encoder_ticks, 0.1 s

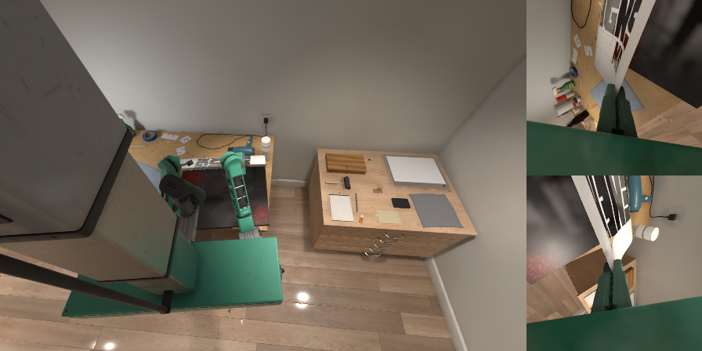R joints -13 18 60 62 112 133 47, 616 -177 1093, 58 -20 -79, 81 0 59, 2. L joints -10 16 61 62 114 132 46, 617 195 1093, 58 19 -79, -81 1 -59, 2. Torso joints 195. Base. Camera -170 -252 2040, 60 -2 -80, -6 -100 -2
1905,2248,2725,2756,3321,3559,2578,2,1930,2235,2744,2749,3347,3548,2568,2,195,0,0,2048

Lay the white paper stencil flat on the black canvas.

1888,2071,2717,2939,3350,3489,2648,0,1912,2056,2736,2933,3373,3476,2636,0,196,0,0,2048
